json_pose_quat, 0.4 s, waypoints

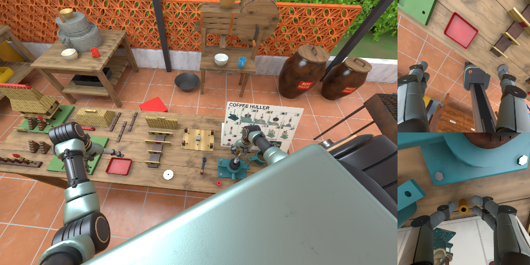R 386 -441 788, 2 5 -100, 62 78 6, 30, tips 0 -24 146, 12 23 146, -12 23 147. L 545 237 1011, 0 0 -100, 0 -100 0, 126, tips 0 75 145, 12 -74 147, -12 -74 147. Base. Head -26 57. Camera 117 -31 1680, 48 -23 -84, -44 -90 0
{"right": {"position": [0.386, -0.441, 0.788], "rotation": [0.002, 0.330, 0.944, 0.028], "gripper": 0.030, "thumb": [0.000, -0.024, 0.146], "index": [0.012, 0.023, 0.146], "middle": [-0.012, 0.023, 0.147]}, "left": {"position": [0.545, 0.237, 1.011], "rotation": [0.001, -1.000, 0.000, 0.001], "gripper": 0.126, "thumb": [0.000, 0.075, 0.145], "index": [0.012, -0.074, 0.147], "middle": [-0.012, -0.074, 0.147]}, "base": [0.000, 0.000, 0.000], "head": [-0.452, 1.002]}

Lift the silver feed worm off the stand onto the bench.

{"right": {"position": [0.377, -0.435, 0.882], "rotation": [0.001, 0.420, 0.907, 0.020], "gripper": 0.036, "thumb": [0.000, -0.027, 0.145], "index": [0.012, 0.026, 0.146], "middle": [-0.012, 0.026, 0.146]}, "left": {"rotation": [0.000, -1.000, 0.000, 0.001]}}
